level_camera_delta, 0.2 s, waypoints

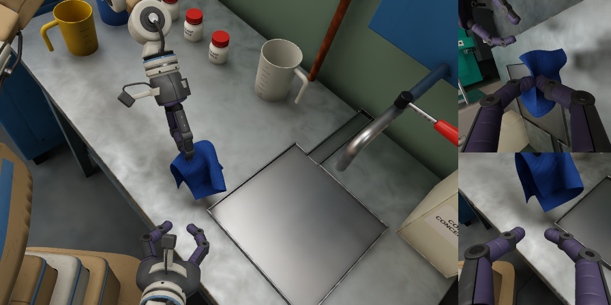R -19 598 215, 6 54 84, 100 0 -8, 24, tips 0 -20 146, 0 20 147. L -15 555 345, 32 67 -67, -29 74 61, 0, tips 0 8 145, 0 -6 145. Camera 1490, 10 84 53, 99 -12 0

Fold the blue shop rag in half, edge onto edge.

R500500500500500500501t500499500i500500500 L502501497499499500500t500472482i500539471
